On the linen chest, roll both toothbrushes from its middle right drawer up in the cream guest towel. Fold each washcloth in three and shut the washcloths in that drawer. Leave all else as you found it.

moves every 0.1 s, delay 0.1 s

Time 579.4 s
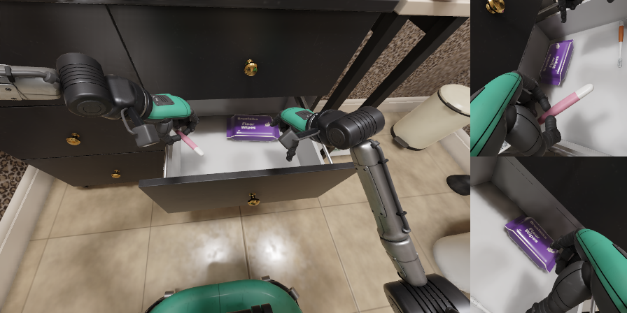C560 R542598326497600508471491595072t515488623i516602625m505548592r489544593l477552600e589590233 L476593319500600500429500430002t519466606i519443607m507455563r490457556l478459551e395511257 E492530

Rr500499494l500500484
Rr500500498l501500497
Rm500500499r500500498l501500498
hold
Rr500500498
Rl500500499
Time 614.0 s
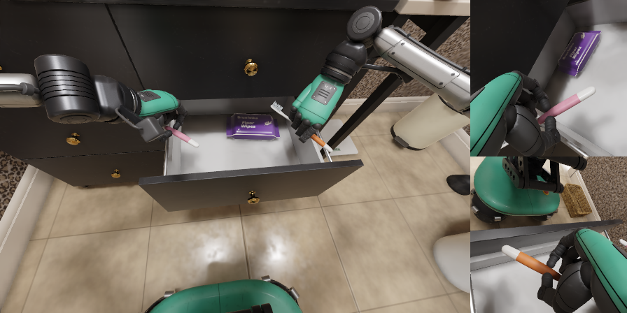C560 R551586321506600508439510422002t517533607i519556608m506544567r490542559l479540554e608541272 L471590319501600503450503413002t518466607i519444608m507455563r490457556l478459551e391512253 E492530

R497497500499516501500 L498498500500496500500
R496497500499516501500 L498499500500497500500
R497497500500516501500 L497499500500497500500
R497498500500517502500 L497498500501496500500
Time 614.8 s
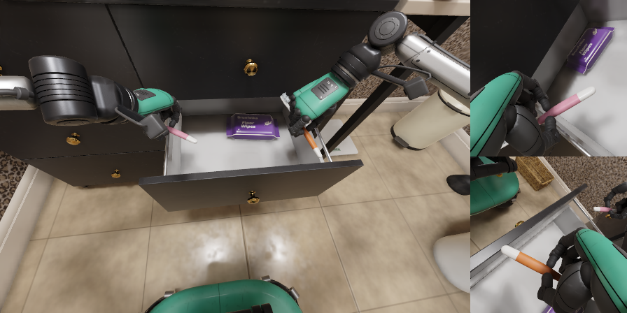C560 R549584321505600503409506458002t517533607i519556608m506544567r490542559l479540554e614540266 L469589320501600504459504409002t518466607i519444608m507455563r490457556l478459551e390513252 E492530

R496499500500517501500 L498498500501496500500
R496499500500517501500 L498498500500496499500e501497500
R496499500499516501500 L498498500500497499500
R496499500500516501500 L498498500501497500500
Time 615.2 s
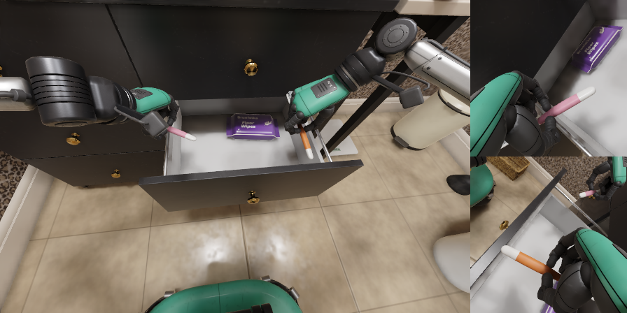C560 R547584321504600501402504481002t517533607i519556608m506544567r490542559l479540554e617540262 L468588320502600505465505407002t518466607i519444608m507455563r490457556l478459551e390513251 E492530

R496500500501516501500e508493490 L497498500501496500500
R496499500501516502500 L498498500500496500500
R496499501501516502500 L498498500500497500500
R495500502501517502500 L498498500500497500500
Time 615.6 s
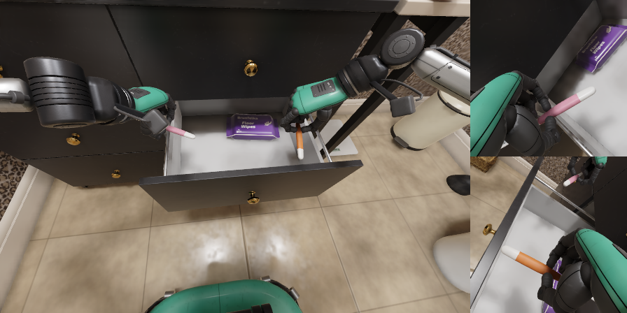C560 R545584322502600500400502504002t517533607i519556608m506544567r490542559l479540554e620538258 L467588320501600505469505405002t518466607i519444608m507455563r490457556l478459551e390513251 E492530

R495500502501517501500 L497498500501496500500
R495499502501516501500 L497498500501496500500
R495499502501516501500 L498498500500496500500
R494500502501516501500 L498497501500497500500
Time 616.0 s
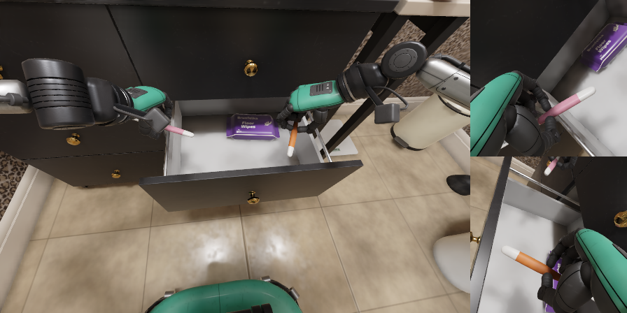C560 R543584323500600501404500528002t517533607i519556608m506544567r490542559l479540554e622537255 L466587320501600506475506404002t518466607i519444608m507455563r490457556l478459551e389513251 E492530

R494500502501516501500 L498498500501497500500
R494499503502516501500 L497498500501496500500t501495498i500506496
R493499503502516502500 L498498500500496500500
R493500504501516502500 L498498500500497500500
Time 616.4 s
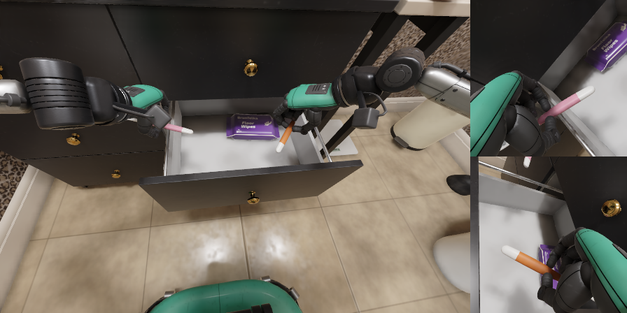C560 R540584324499600503413498550002t517533607i519556608m506544567r490542559l479540554e623536253 L465586321501600507480507402002t519466607i519444608m507455563r490457556l478459551e389513251 E492530

R493500504501517501500 L498498500501497500500
R493499504501517501500 L498498500501496499500
R493499504501516501500 L498498500500496499500
R493500504501516501500 L497499500500497500500
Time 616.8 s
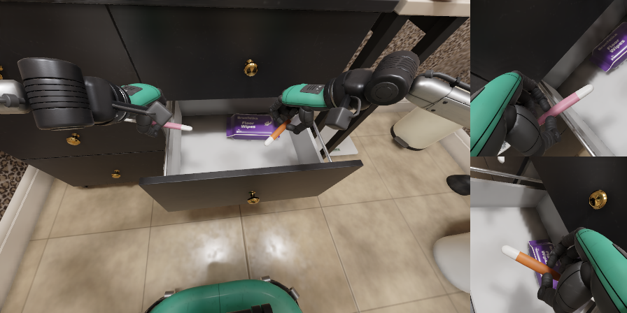C560 R537584326497600504428495569002t517533607i519556608m506544567r490542559l479540554e623537254 L464586321501600508485508401002t519466607i519444608m507455563r490457556l478459551e389513250 E492530

R493501504501516501500 L498498500500497500500
R492500504501516501500e494503509 L498498500501496500500
R492499504501516500500e493503511 L498498500501496500500
R492499504501515501500 L498498500500497500500
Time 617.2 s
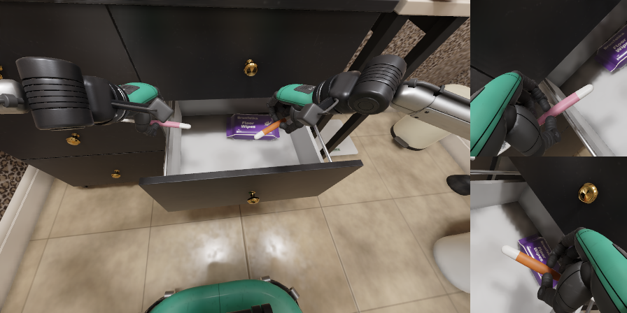C560 R534584328497600506446493584002t517533607i519556608m506544567r490542559l479540554e621538256 L463585321501600508490508401002t519466607i519444608m507455563r490457556l478459551e389513250 E492530

R493500504501513501500 L498498500500497500500
R495500503501510500500t501503499m500500501r500500501l500500501
R497499502501507500500 L499499500
L499499500500499500500
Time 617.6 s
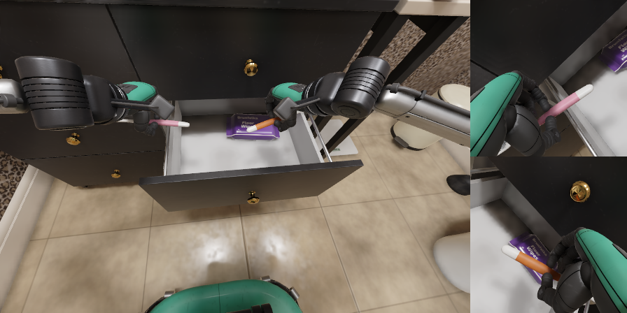C560 R532584329497600507461492592002t518533607i519556608m506544567r490542560l479540554e618541260 L462585321501600508493508401002t519466607i519444608m507455563r490457556l478459551e389513250 E492530

R500499500500501500500
hold
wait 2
R500496500 L500496500
R500491500e498497498 L500491500501500500500e498502496
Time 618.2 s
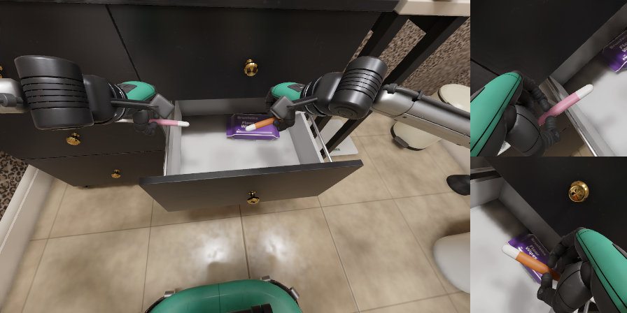C560 R532584329496600508463492592002t518533607i519556608m506544568r490542560l479540555e618541261 L462585321501600508494508401002t519466607i519444608m507455563r490457556l478459551e389513250 E492530

R500486500501500500500e497493495 L500486499e498502494
R500482499e497488494 L500481499501500500500e499496493
R500480498e496485494 L500479499e501492493
R500476499e496482493 L500476500e502488492
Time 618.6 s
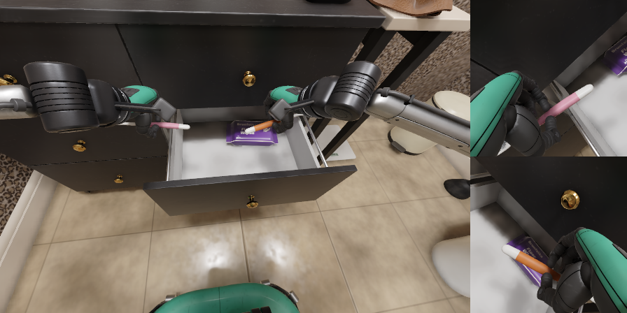C558 R531585333496600509463491592002t518533607i519556608m506544568r490542560l479540555e617545262 L462585324500600509494509401002t519466607i519444608m507455563r490457556l478459551e388519251 E492530

R500472500501500500500e495479493 L499472500501500500500e502485491
R500475499e495479493 L500474499e503484492
R500477500e496478493 L500477499e504483492
R500477500e495477494 L500477500e504480493
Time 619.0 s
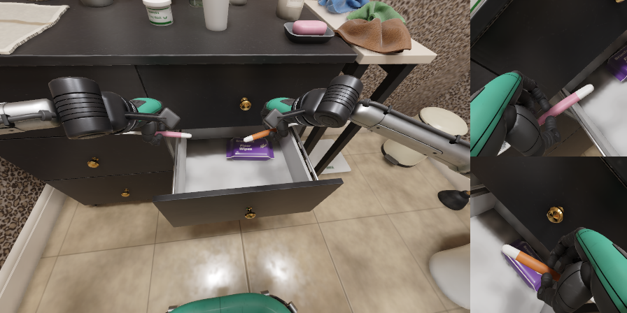C554 R530588339496600509462490592002t518533607i519556608m506544568r490542560l479540555e614550267 L460588330500599510494510401002t519466607i519444608m507455563r490457556l478459551e388527254 E492530

R500479500e496478494 L500478500e504480493
R500479499e496479494 L500479500t499495498e504481494
R500480499e496480494 L500480500e504482494
R500480500e496480494 L499481500e504482494
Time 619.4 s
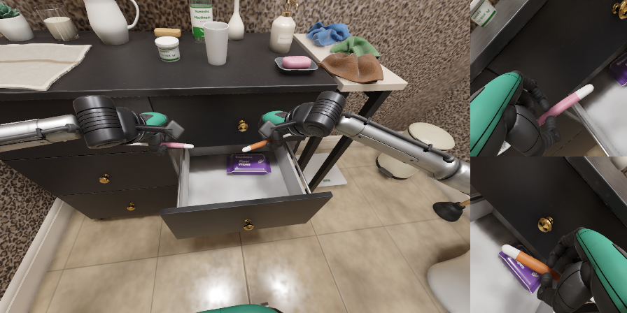C550 R529592346496600509462490592002t518533607i519556608m506544568r490542560l479540555e611554271 L459593336500599510495510401002t519466607i519444608m507455563r490457556l478459551e389533257 E492530

R500481500e496480494 L500481499e504482494
R500480500e496479494 L500480500e505482494
R500478499e496479494 L500479499e505482494
R500479499e496479494 L500479499e505482494
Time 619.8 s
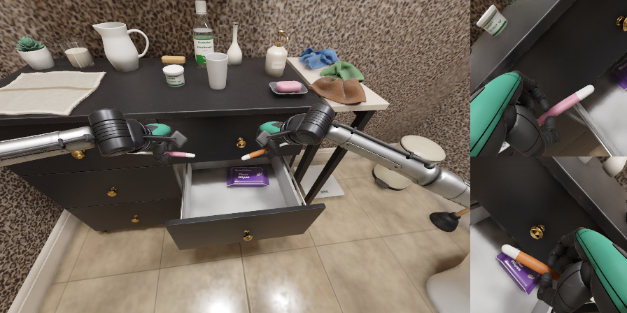C547 R528596351496600509462490592002t518533607i519556608m506544568r490542560l479540555e609558274 L458597342500599510495510401002t518466607i518444608m507455563r490457556l478459551e390537260 E492530

R501480500e496479494 L500480499e505482494
R500479500e495479494 L500479500e505481495
R500479500e495479495 L500479500e505481495
R500480500e496479495 L500480500e505482495
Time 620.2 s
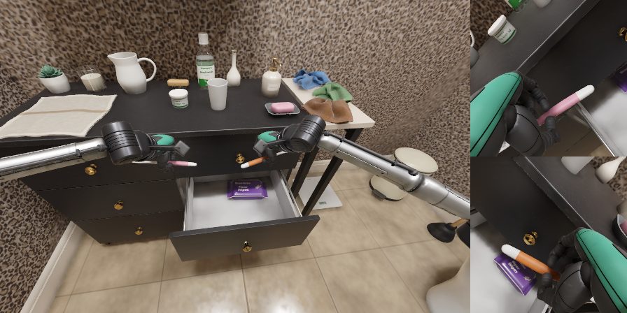C543 R527600357496600509462490592002t518533607i519556608m506544568r490542560l479540555e606562278 L457600348500599510495510401002t518466607i518444608m507455563r490457556l478459551e391542263 E492530

R500481500e496480495 L500481500e505483495
R500480499e495480495 L500479500e505483495
R501479499e495480495 L500479499e505482495
R500478499e495480495 L500478499500500500500e505482495
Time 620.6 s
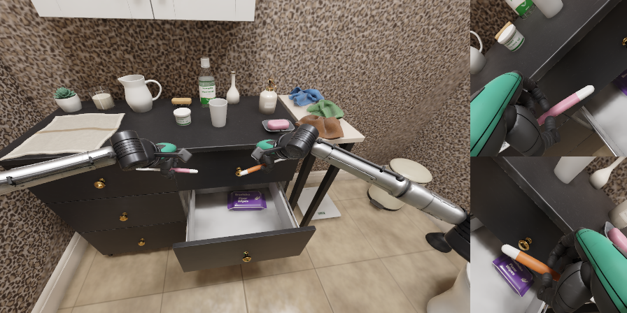C541 R526603363496600509462490592002t518533607i519556608m506544568r490542560l479540555e604564281 L457603353500599510495510401002t518466607i518444608m507455563r490457556l478459551e393546265 E492530

R500479500e495480496 L500479500e505483495
R500480500e495480496 L499480500e505484495
R500480500500500499500e495480496 L499480500e505484495
R500479500e495480496 L500480499499500500500e505484496
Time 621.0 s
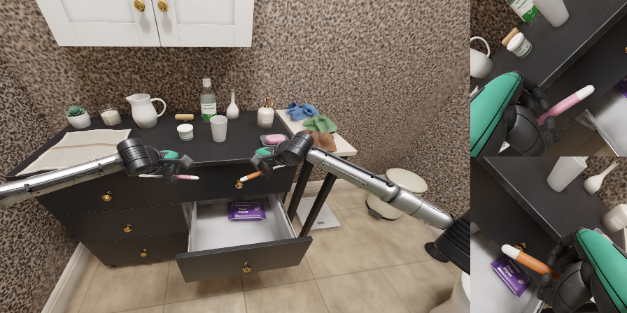C538 R525605367496600509462491592002t518533607i519556608m506544568r490542560l479540555e601567284 L456606358500599510495510401002t518466607i518444608m507455563r490457556l478459551e394550268 E492530

R500480500e495481496 L500479499e505485496
R500480500e495482496 L500480500e505486496
R500480500e495482496 L500480500e505487495
R500481499499500500500e495483495 L500482500e505488495
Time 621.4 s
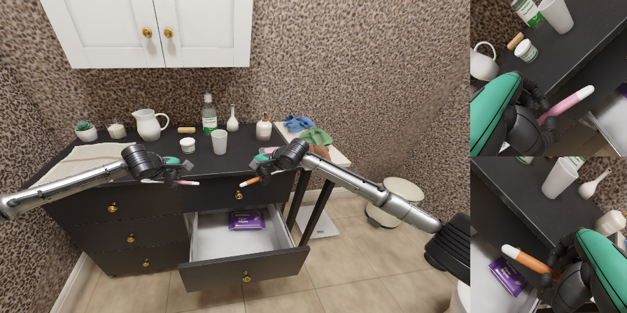C536 R524607372497600509461491592002t518533607i519556608m506544568r490542560l479540555e598570287 L455608362500600509495509401002t518466607i518444608m507455563r490457556l478459551e395554270 E492530

R500484499e494484495 L500485500e506489495
R500489499e495488495 L500489500e505493496
R500493500e496494497 L500493499e504500496
Re497501498 Le503506497
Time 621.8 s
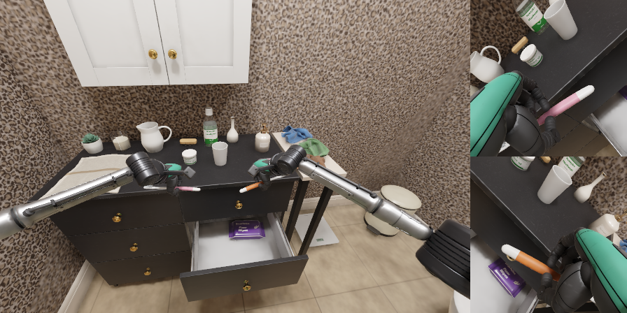C534 R524610375496600508461492592002t518533607i519556608m506544568r490542560l479540555e596573288 L455611365500600509495509401002t518466607i518444608m507455563r490457556l478459551e397559272 E492530

hold
hold
L500498500500500500500
R500498500
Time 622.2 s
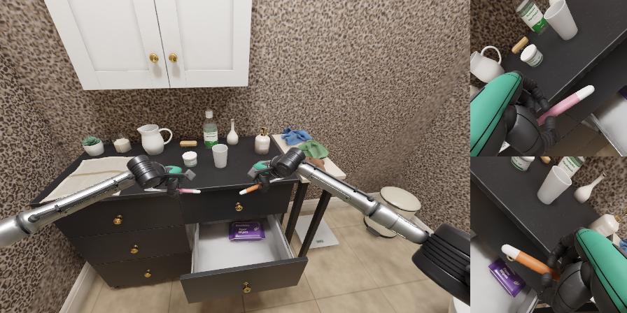C534 R524612375497600507461492592002t518533607i519556608m506544568r490542560l479540555e595574288 L455612365500600509495509401002t518466607i518444608m507455563r490457556l478459551e398562271 E492530

hold
B504501500
B510504499
B518508499
